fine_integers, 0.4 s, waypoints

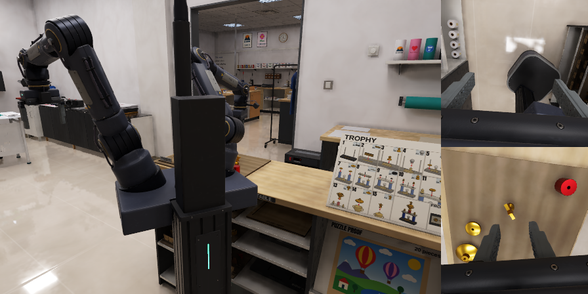R 344 -411 1058, 0 0 -100, -67 74 0, 40. L 278 440 1183, 0 0 -100, 50 -86 0, 110. Base. Camera -874 255 1361, 88 -40 -27, -41 -91 0
34426,-41112,105796,11348,-29247,-12,3969,27799,44025,118328,-30328,-8167,-16,11000,0,0,0

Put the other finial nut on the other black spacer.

41852,-34373,103779,17536,-26053,-5,3969,27775,43990,118365,-30335,-8168,-23,11000,78,42,0
